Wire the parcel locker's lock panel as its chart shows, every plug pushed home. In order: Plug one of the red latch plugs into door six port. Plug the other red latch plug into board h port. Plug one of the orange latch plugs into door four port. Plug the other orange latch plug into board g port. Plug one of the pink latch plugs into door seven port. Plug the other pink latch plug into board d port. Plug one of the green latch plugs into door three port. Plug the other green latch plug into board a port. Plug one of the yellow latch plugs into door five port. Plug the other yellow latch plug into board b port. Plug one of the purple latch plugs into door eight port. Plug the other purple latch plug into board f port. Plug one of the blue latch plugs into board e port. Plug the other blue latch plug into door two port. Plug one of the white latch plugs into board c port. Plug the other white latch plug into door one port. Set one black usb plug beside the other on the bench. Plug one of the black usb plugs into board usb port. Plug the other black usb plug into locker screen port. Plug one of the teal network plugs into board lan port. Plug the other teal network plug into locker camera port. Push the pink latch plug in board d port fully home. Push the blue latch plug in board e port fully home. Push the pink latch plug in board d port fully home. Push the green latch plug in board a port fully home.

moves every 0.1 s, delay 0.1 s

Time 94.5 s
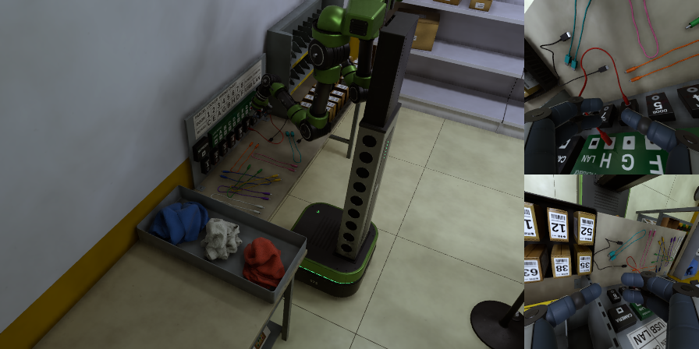C542 R581791780469588464479457412024t500479629i512520631m488520631e624776715 L502822718508594532408520466022t500520629i512481631m488481631e563778637

L494563488496550511500
L490569505495549512500
L488567516495543511500
L488560521495535510500
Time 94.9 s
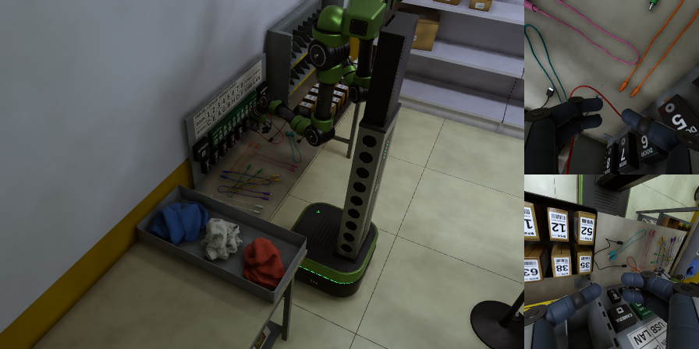C542 R581791780469588464479457412024t500479629i512520631m488520631e625776716 L499845718512597520403507525022t500520629i512481631m488481631e564778635

L490550520496525507500
L494539514497516504500
L497527508
L500515503
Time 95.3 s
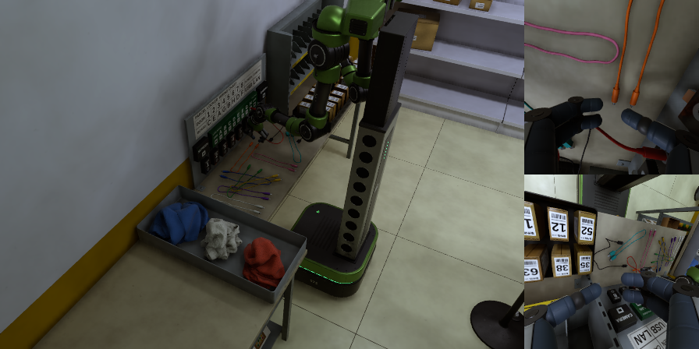C542 R581791780469588464479457412024t500479629i512520631m488520631e625776716 L497857722511598514409504542022t500520629i512481631m488481631e559777642

hold
L501502500
hold
hold
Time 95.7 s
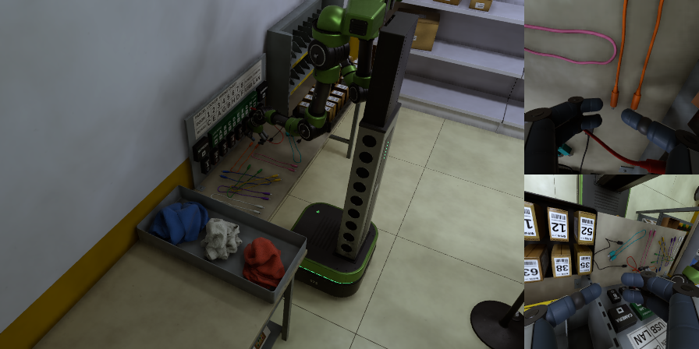C542 R581791780469588464479457412024t500479629i512520631m488520631e625776715 L497859722511598514409504542022t500520629i512481631m488481631e558777643

L500507500
L501516499500501500500
L501522499
L501522499
L501520499
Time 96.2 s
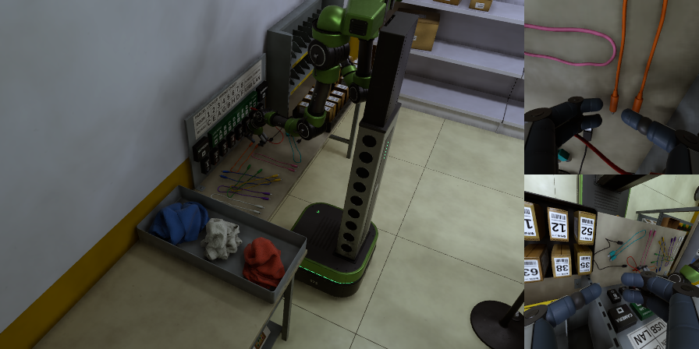C542 R581791780469588464479457412024t500479629i512520631m488520631e625776716 L497865723511598514410504543022t500520629i512481631m488481631e557777645

L501516499
L501511499
L500507499
L500505499
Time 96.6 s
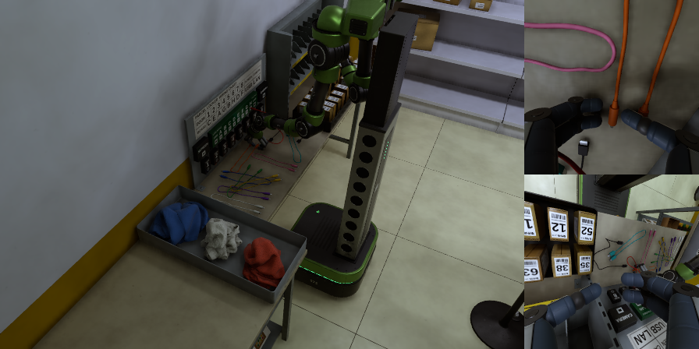C542 R581791780469588464479457412024t500479629i512520631m488520631e625776715 L497869723511598514410504543021t500520629i512481630m488481631e555777646

L499504499
L500504499500500500500t500501502
L500505499t500498502i500504501m500505500
Lt500497502
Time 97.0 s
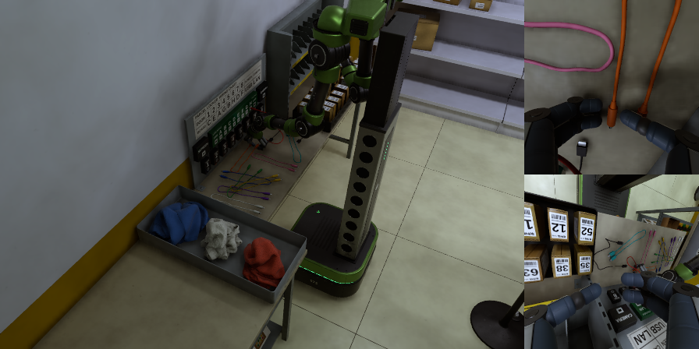C542 R581791780469588464480457412024t500479629i512520631m488520631e625776715 L496869723510598514410503543019t500518628i512481630m488482631e555777647

Lt500497502i500504501m500506500
Lt500497502i500504501m500506500
Lt500497501i500504501m500506499
Lt500497501i500504501m500506499
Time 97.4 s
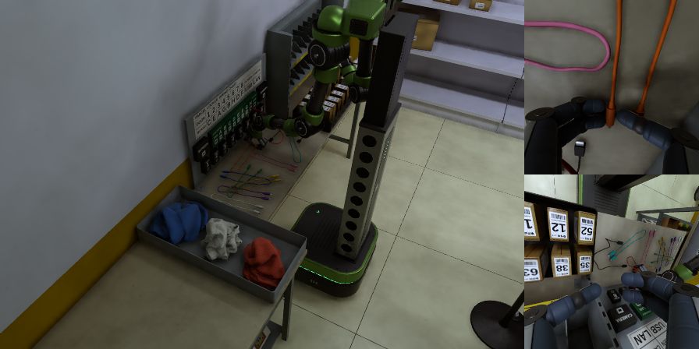C542 R581791780469588464479457412024t500479629i512520631m488520631e625776716 L495869723510598515410502543010t500514628i512486630m488488631e555777647

Lt500501501i500504501m500501499
Li500499501m500501500
Lt500497498i500502499m500504498
Lt500492496i500504498m500507496
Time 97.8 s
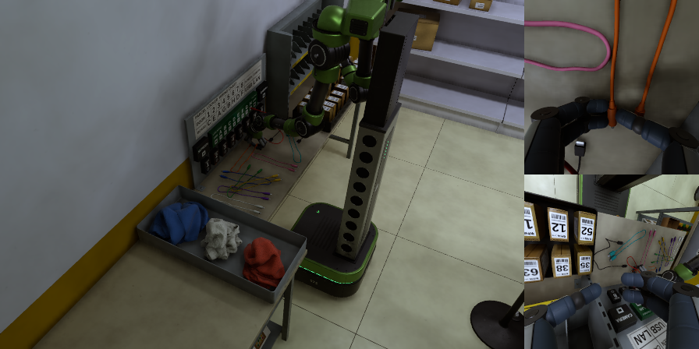C542 R581791780469588464479457412024t500479629i512520631m488520631e625776716 L496869723510598515410503543007t500513628i512488629m488490631e555777647

L503504497t500489494i500507497m500509495
L502502498
L501500499
L501498499t500492496
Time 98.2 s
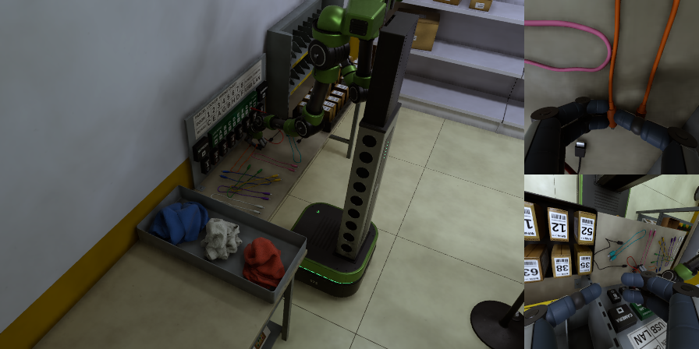C542 R581791780469588464479457412024t500479629i512520631m488520631e625776716 L496869723510598514410503543004t500511627i512489629m488491630e555777647

L501496499m500509495
L501493499
L501491499t500494498i500505498m500507497
L501492499t500495498
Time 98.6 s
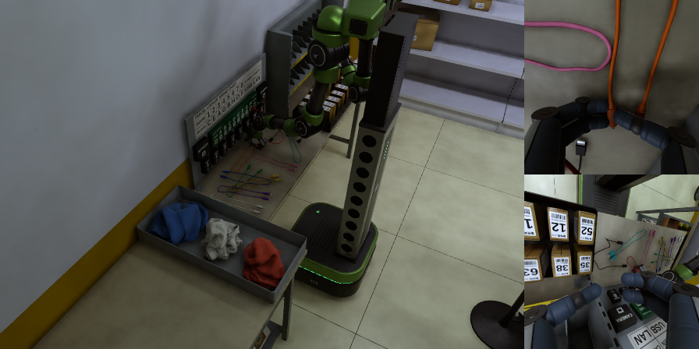C542 R581791780469588464479457412024t500479629i512520631m488520631e624776716 L496868723510598514410503543004t500511627i512489630m488491630e555777646

hold
Lt500494497
hold
hold
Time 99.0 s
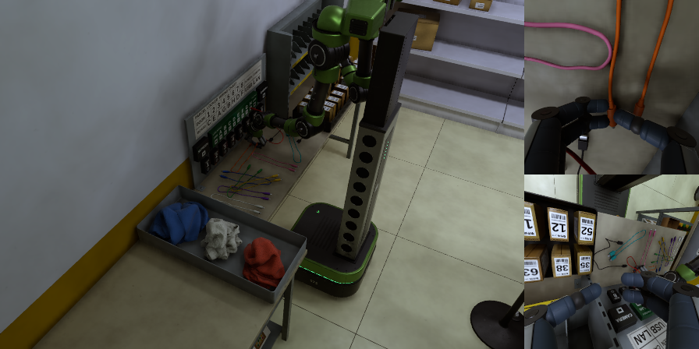C542 R581791780469588464479457412024t500479629i512520631m488520631e625776716 L496867723510598514410503543004t500511627i512489630m488491631e556777646

L502491498
L504481495
L507467492503499500500
L510457488506497499500
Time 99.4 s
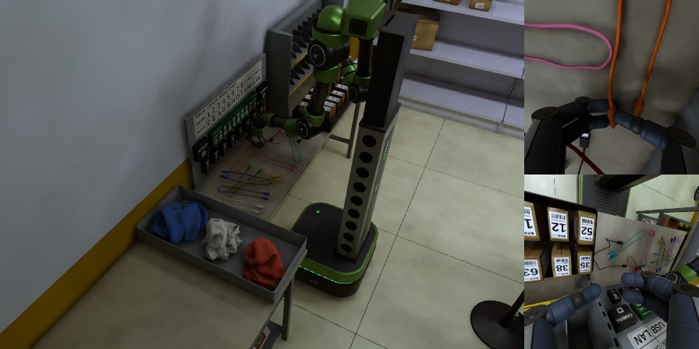C542 R581791780469588464479457412024t500479629i512520631m488520631e625776715 L497863722510598514410503543004t500511627i512489630m488491631e558777643

L513446485511494497500m500507495
L516438482515491495500t500493496i500507497m500508495
L519434480518489492500t500491495i500507496m500509494
L521432479520488488500
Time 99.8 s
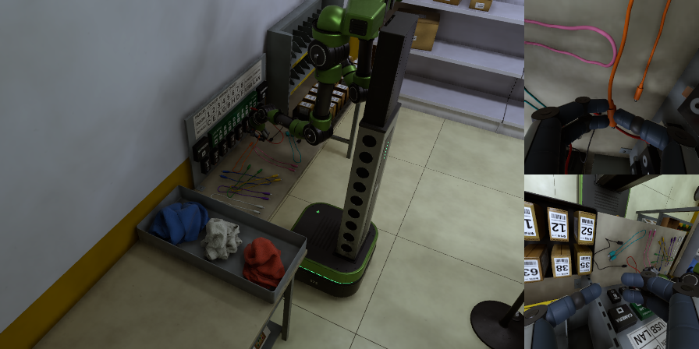C542 R581791780469588464479457412024t500479629i512520631m488520631e624776715 L501846718512595527407501537004t500511627i512489630m488491631e568778631

L522432478521487485500t500490494i500508495m500510494
L522432478521487483500
L522432479521488481500
L521431479522489480500
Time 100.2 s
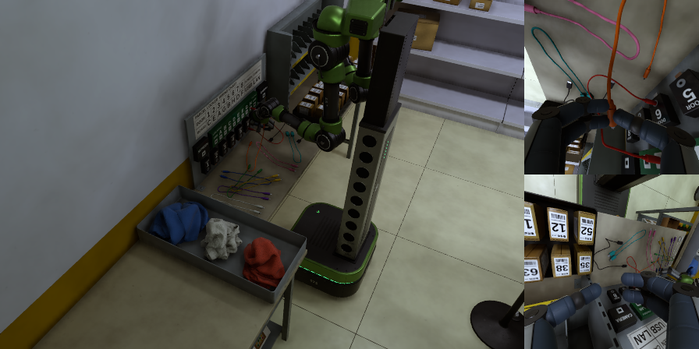C542 R581791780469588464479457412024t500479629i512520631m488520631e624776716 L509821711522582553403511522003t500510627i512489630m488491631e580776622

L518431479522490479500
L515431479523490479500
L509431480524491480500
L503431480525493482500
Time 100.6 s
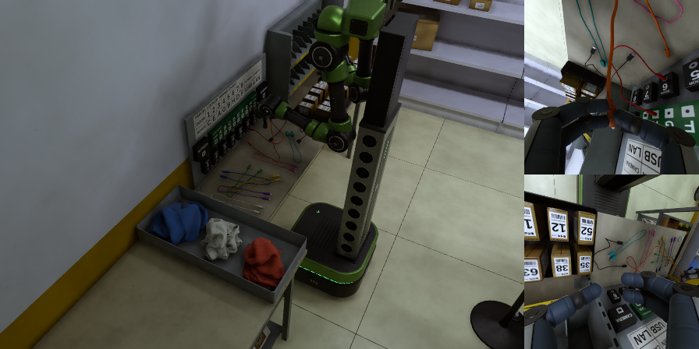C542 R581791780469588464479457412024t500479629i512520631m488520631e624776716 L514798704531559575406529516003t500510627i512489630m488491631e590774622

L494433481524495485500
L490435482524497488500
L495435483522500491500
L503433483521503495500
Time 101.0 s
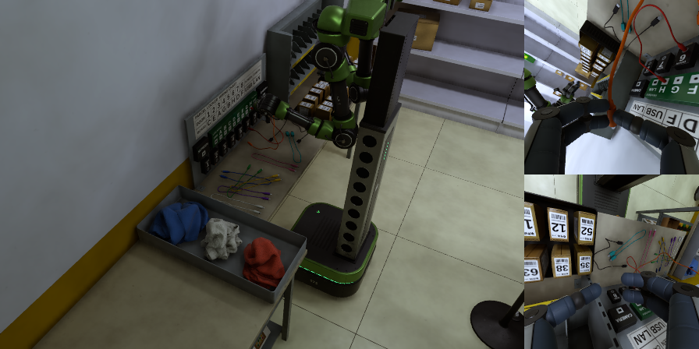C542 R581791780469588464479457412024t500479629i512520631m488520631e625776716 L512778700533535588409537519003t500510627i512489630m488491631e591774629

L507431484520507500500
L507429487519511504500
L502428491517516509500
L496428496514519513500
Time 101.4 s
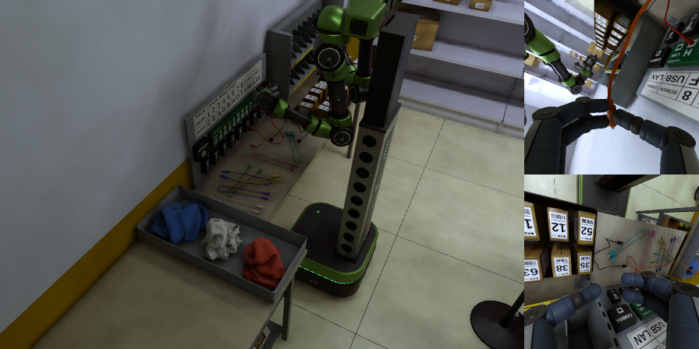C542 R581791780469588464479457412024t500479629i512520631m488520631e625776716 L514755695540515590411531534003t500510627i512489630m488491631e583776633

L492432499511520516500
L491438501509519518500
L492448501507516517500
L495458501505512514500t500494498i500506498m500507496
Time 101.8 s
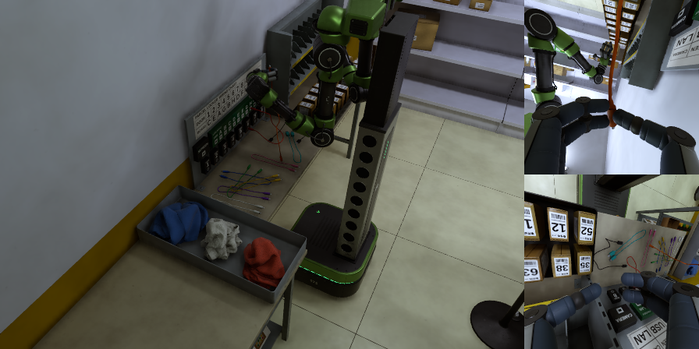C542 R581791780469588464479457412024t500479629i512520631m488520631e624776716 L511731695558515580418508557003t500510627i512489630m488491631e559778635

L498473501503507509500
hold
L501494500t500494497i500506497m500508496
hold
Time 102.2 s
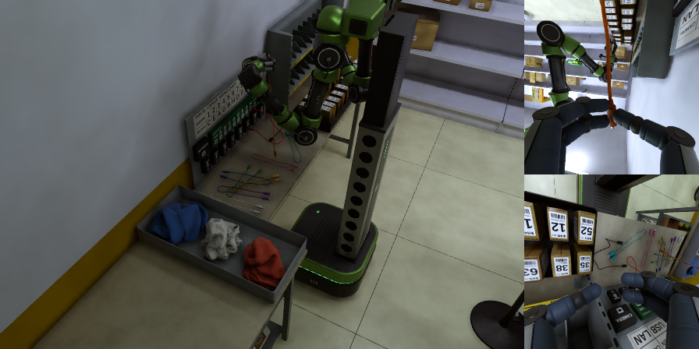C542 R581791780469588464479457412024t500479629i512520631m488520631e625776715 L511725695561517577422500562003t500510628i512489631m488491631e550777636

hold
hold
hold
hold
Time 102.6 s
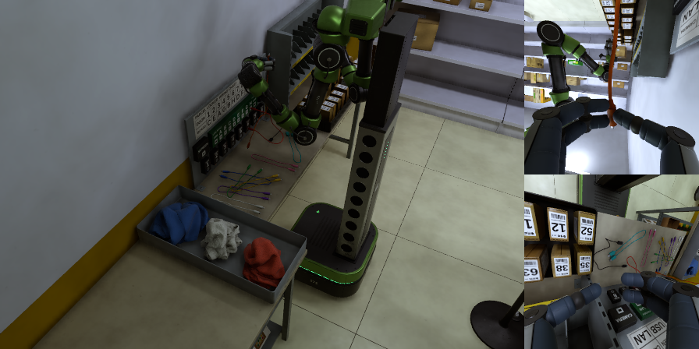C542 R581791780469588464479457412024t500479629i512520631m488520631e625776716 L510724695561517577422500562003t500510628i512489631m488491632e550777636

hold
hold
hold
hold
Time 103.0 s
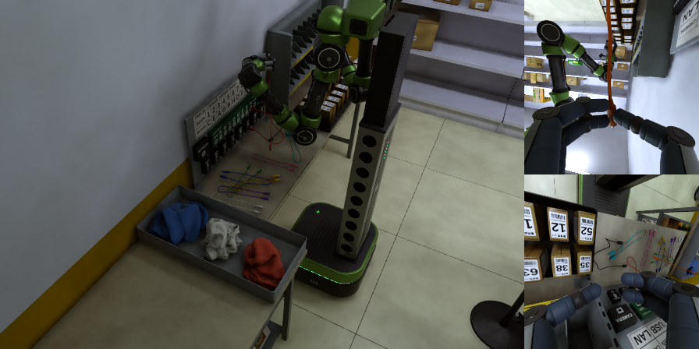C542 R581791780469588464479457412024t500479629i512520631m488520631e625776716 L511724695561517577422500562003t500510628i512489631m488491632e550777636

hold
hold
hold
hold
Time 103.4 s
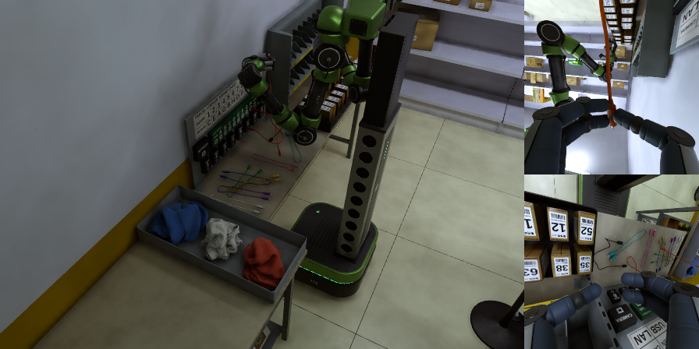C542 R581791780469588464479457412024t500479629i512520631m488520631e625776716 L510724695561517577422500562003t500510628i512489631m488491632e550777636

hold
hold
hold
hold
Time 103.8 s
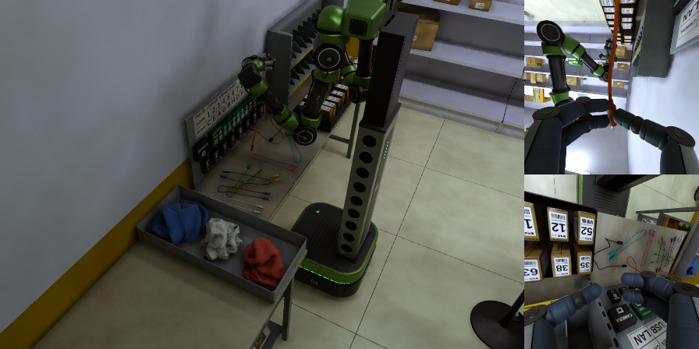C542 R581791780469588464479457412024t500479629i512520631m488520631e625776716 L510724695561517577422500562003t500510628i512489631m488491632e550777636

hold
hold
hold
hold
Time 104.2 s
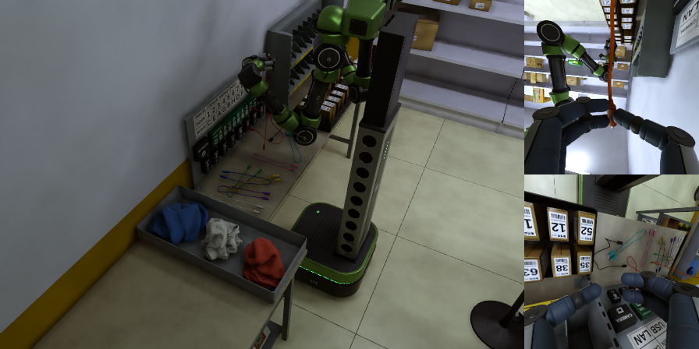C542 R581791780469588464479457412024t500479629i512520631m488520631e625776716 L510724695561517577422500562003t500510628i512489631m488491632e550777636

hold
hold
hold
hold
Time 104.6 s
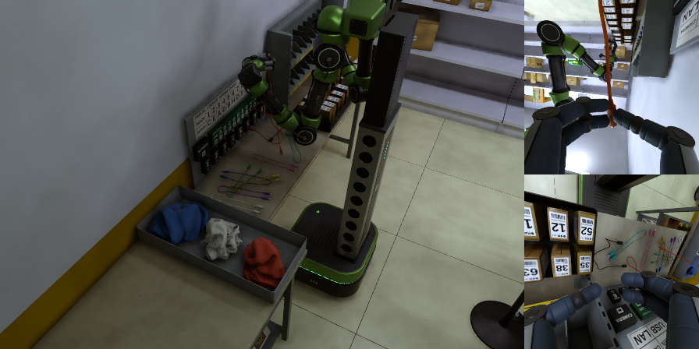C542 R581791780469588464479457412024t500479629i512520631m488520631e625776716 L510724695561517577422500562003t500510628i512489631m488491632e550777636

hold
hold
hold
hold
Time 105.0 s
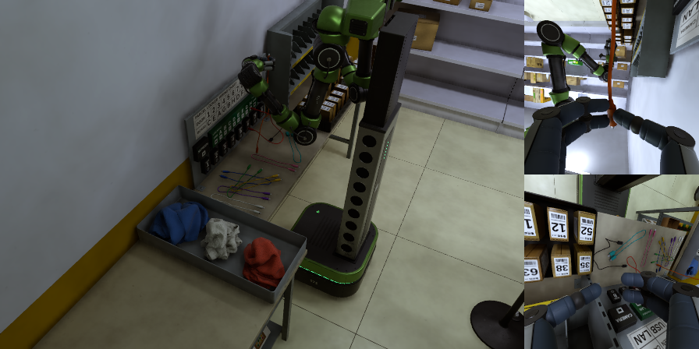C542 R581791780469588464479457412024t500479629i512520631m488520631e625776716 L510724695561517577422500562003t500510628i512489631m488491632e550777636

hold
hold
hold
hold
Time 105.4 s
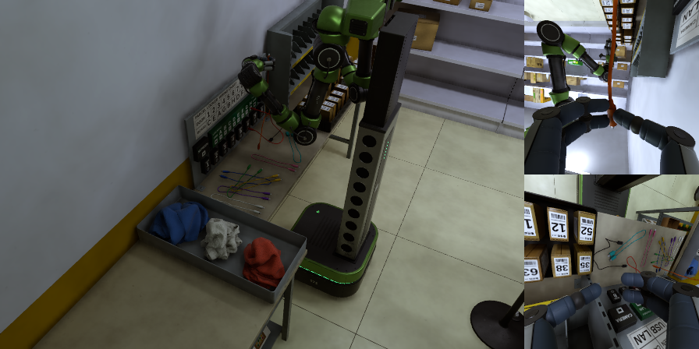C542 R581791780469588464479457412024t500479629i512520631m488520631e625776716 L510724695561517577422500562003t500510628i512489631m488491632e550777636

hold
hold
hold
hold
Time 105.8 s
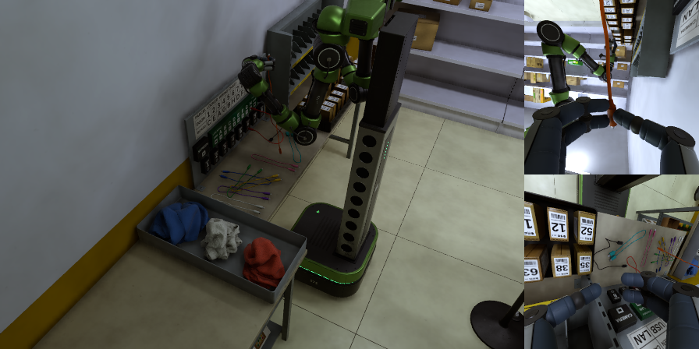C542 R581791780469588464479457412024t500479629i512520631m488520631e625776716 L510724695561517577422500562003t500510628i512489631m488491632e550777636

hold
hold
hold
hold
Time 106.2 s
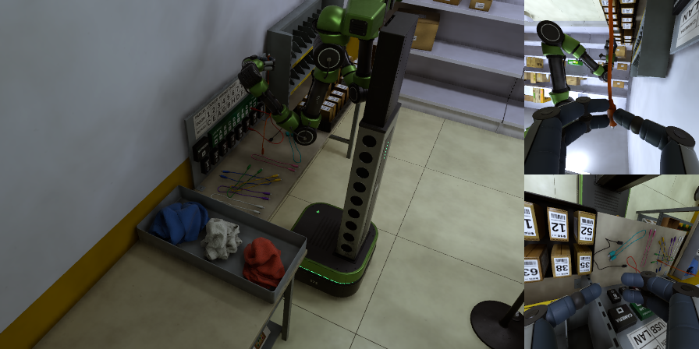C542 R581791780469588464479457412024t500479629i512520631m488520631e625776716 L510724695561517577422500562003t500510628i512489631m488491632e550777636

hold
hold
hold
hold
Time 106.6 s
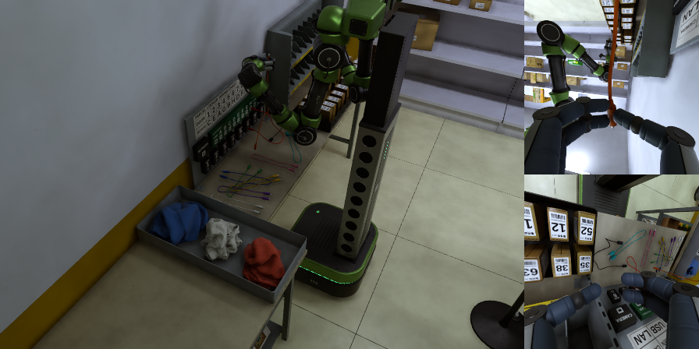C542 R581791780469588464479457412024t500479629i512520631m488520631e625776716 L510724695561517577422500562003t500510628i512489631m488491632e550777636

hold
hold
hold
hold
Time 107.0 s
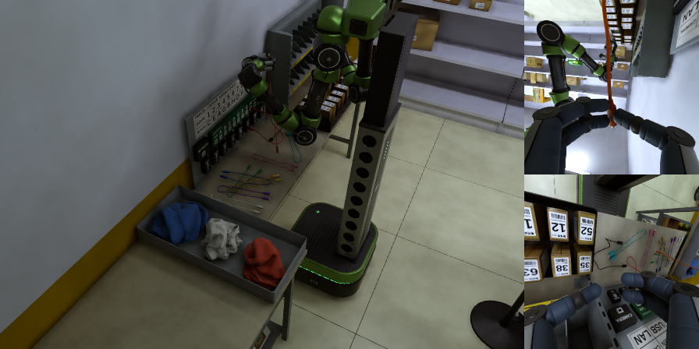C542 R581791780469588464479457412024t500479629i512520631m488520631e625776716 L510724695561517577422500562003t500510628i512489631m488491632e550777636

hold
hold
hold
hold
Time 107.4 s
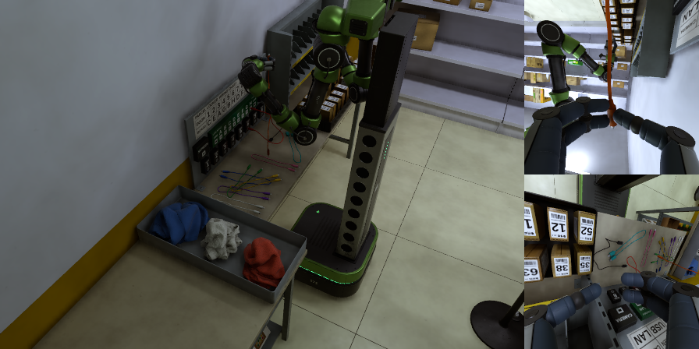C542 R581791780469588464479457412024t500479629i512520631m488520631e625776716 L510724695561517577422500562003t500510628i512489631m488491632e550777636

hold
hold
hold
hold
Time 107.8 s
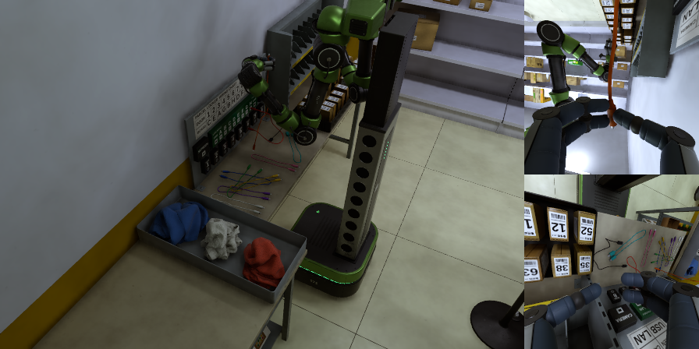C542 R581791780469588464479457412024t500479629i512520631m488520631e625776716 L510724695561517577422500562003t500510628i512489631m488491632e550777636

hold
hold
hold
hold
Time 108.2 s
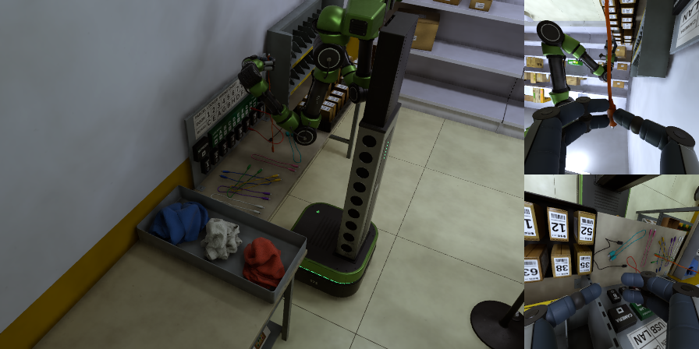C542 R581791780469588464479457412024t500479629i512520631m488520631e625776716 L510724695561517577422500562003t500510628i512489631m488491632e550777636

hold
hold
hold
hold
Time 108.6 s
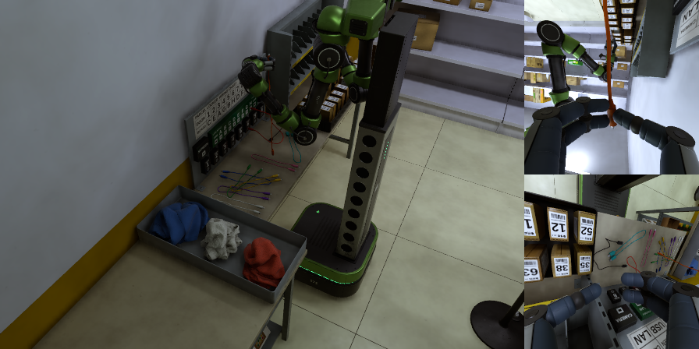C542 R581791780469588464479457412024t500479629i512520631m488520631e625776716 L510724695561517577422500562003t500510628i512489631m488491632e550777636

hold
hold
hold
hold
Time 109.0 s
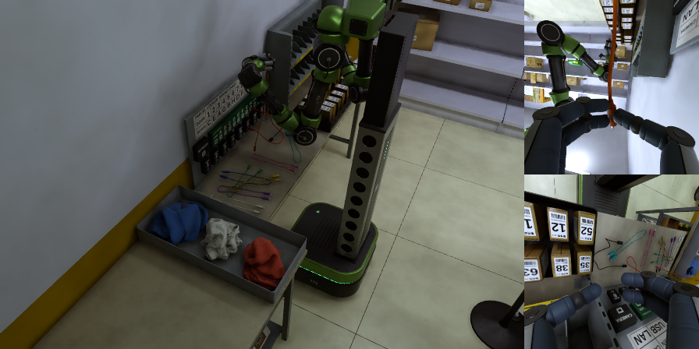C542 R581791780469588464479457412024t500479629i512520631m488520631e625776716 L510724695561517577422500562003t500510628i512489631m488491632e550777636

hold
hold
hold
hold
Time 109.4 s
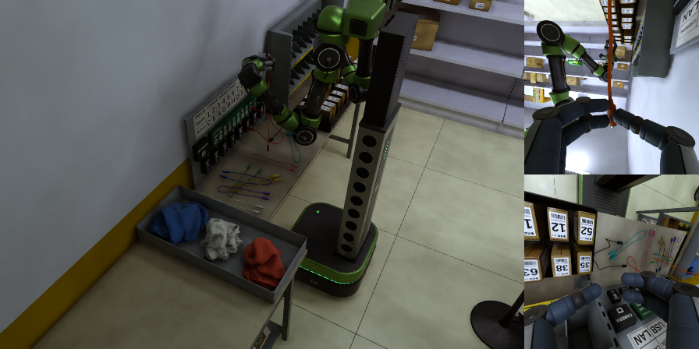C542 R581791780469588464479457412024t500479629i512520631m488520631e625776716 L510724695561517577422500562003t500510628i512489631m488491632e550777636

hold
hold
hold
hold
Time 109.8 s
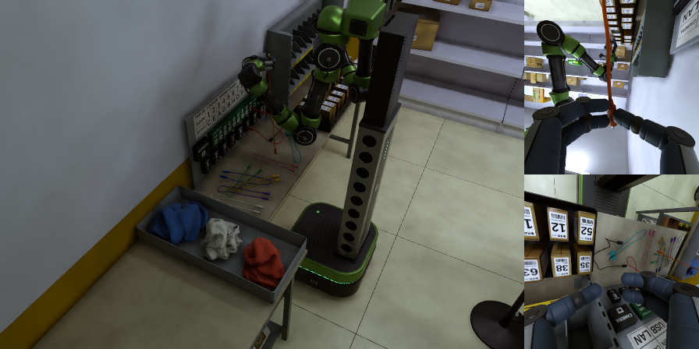C542 R581791780469588464479457412024t500479629i512520631m488520631e625776716 L510724695561517577422500562003t500510628i512489631m488491632e550777636

hold
hold
hold
hold
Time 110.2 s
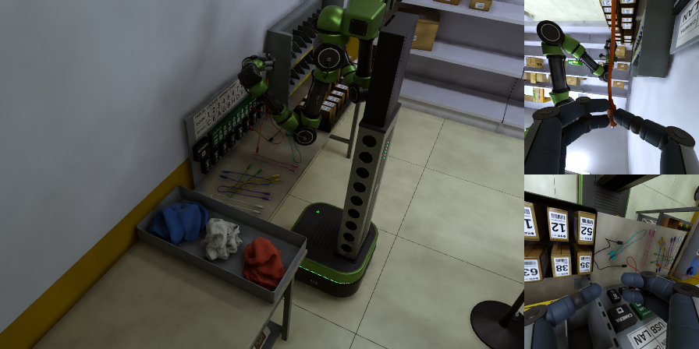C542 R581791780469588464479457412024t500479629i512520631m488520631e625776716 L510724695561517577422500562003t500510628i512489631m488491632e550777636

hold
hold
hold
hold
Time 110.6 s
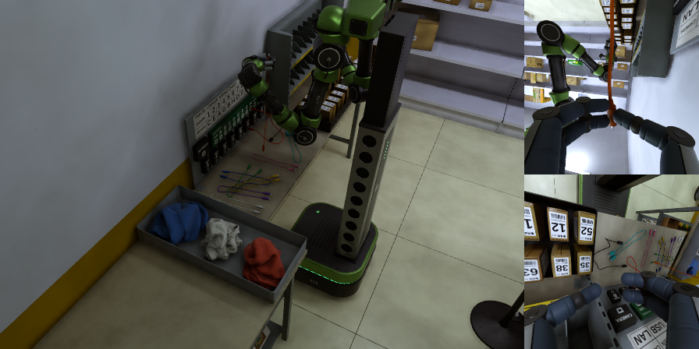C542 R581791780469588464479457412024t500479629i512520631m488520631e625776716 L510724695561517577422500562003t500510628i512489631m488491632e550777636

hold
hold
hold
hold
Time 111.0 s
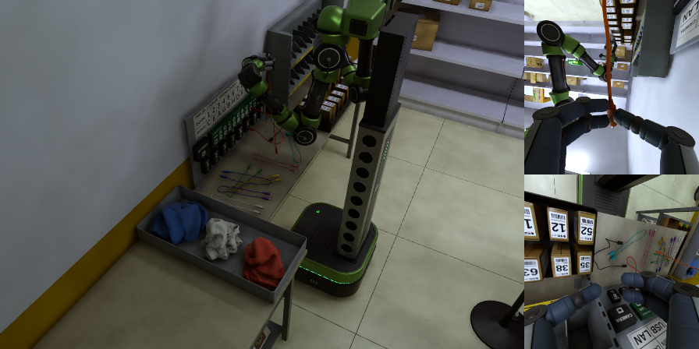C542 R581791780469588464479457412024t500479629i512520631m488520631e625776716 L510724695561517577422500562003t500510628i512489631m488491632e550777636

hold
hold
hold
hold
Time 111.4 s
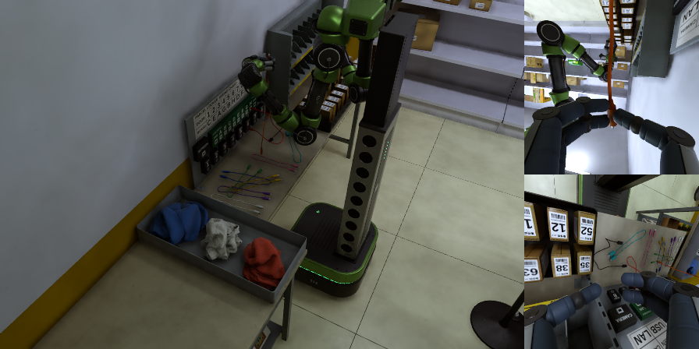C542 R581791780469588464479457412024t500479629i512520631m488520631e625776716 L510724695561517577422500562003t500510628i512489631m488491632e550777636

hold
hold
L510503502
L520506505
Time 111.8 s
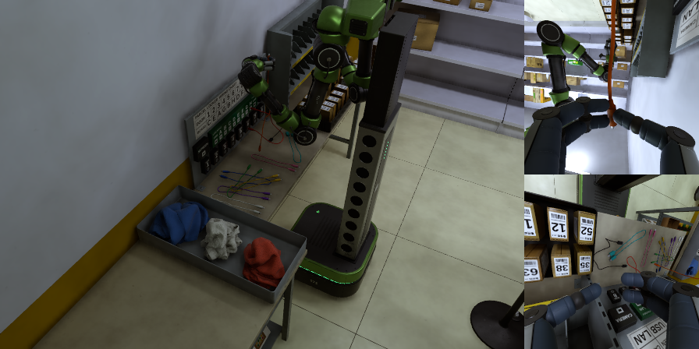C542 R581791780469588464479457412024t500479629i512520631m488520631e625776716 L511724695561517577422500562003t500510628i512489631m488491632e550777636

L533511509
L543516513
L551527518499500498500
L555536522498501495500
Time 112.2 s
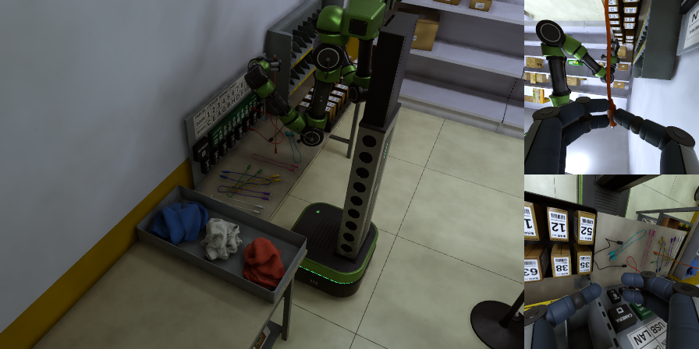C542 R581791780469588464479457412024t500479629i512520631m488520631e625776715 L523730699561517577422501562003t500510628i512489631m488491632e566778634

L558542525496502493500
L561542527495505493500t500492496i500508496m500509495
L564530530493512497500t500491495i500508495m500510494
L563518535492518501500t500490494i500509495m500511493
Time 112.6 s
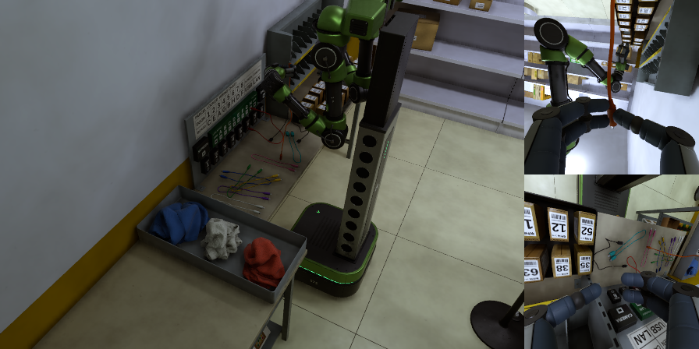C542 R581791780469588464479457412024t500479629i512520631m488520631e625776716 L543743708567516573426509566003t500510628i512489631m488491632e586775624

L544513542490517503500
L519516545488510503500
L488528531483495499500
L465540510479481495500
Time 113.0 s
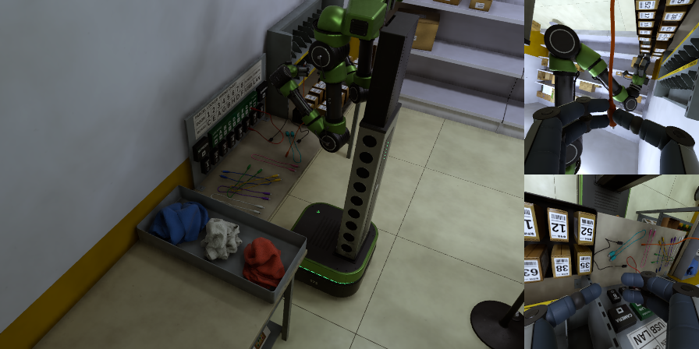C542 R581791780469588464479457412024t500479629i512520631m488520631e625776716 L553748720576525560435515575003t500510627i512489631m488491632e575777624

L452548490476470493500
L448551479476466493500
R502499498 L447552474476465494500
L446552473476465494500
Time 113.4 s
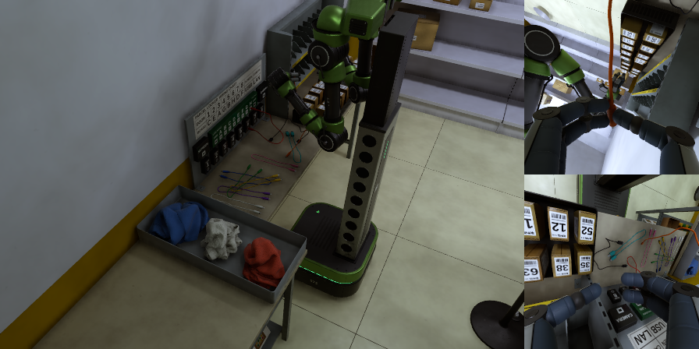C542 R581791780469588464480457412024t500479629i512520631m488520631e625776716 L538763718558537573419537545003t500510627i512489631m488491632e581776622

L446554474476466495500
L447555476476467496500
L450558478475469496500
L453561480475471497500
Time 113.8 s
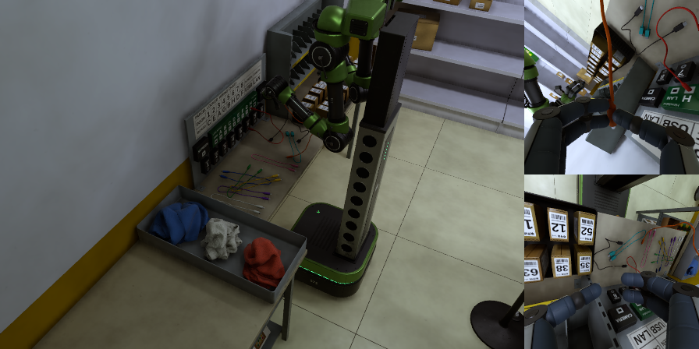C542 R581791780469588464479457412024t500479629i512520631m488520631e625776716 L518784710529557577413549496003t500510627i512489631m488491632e583775622

L456564482475473498500
L459567484475476499500
L462569486475478500500
L463570488475481501500
